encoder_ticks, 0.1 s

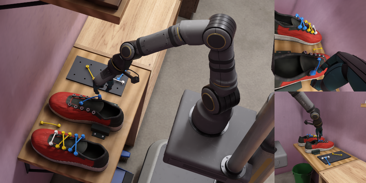R joints 41 13 39 124 33 23 -68, 454 39 122, -6 -4 -100, 82 58 -7, 10, tips 13 26 104, 12 60 106, 6 37 63. Torso joints 458. Base. Camera 217 900 1515, 7 -54 -84, -95 -30 11
2518,2201,2492,3457,2418,2312,1277,10,13,26,104,12,60,106,6,37,63,458,0,0,2048

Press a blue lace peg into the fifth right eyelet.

2514,2208,2491,3458,2417,2303,1278,7,13,25,104,13,54,106,5,37,63,458,0,0,2048
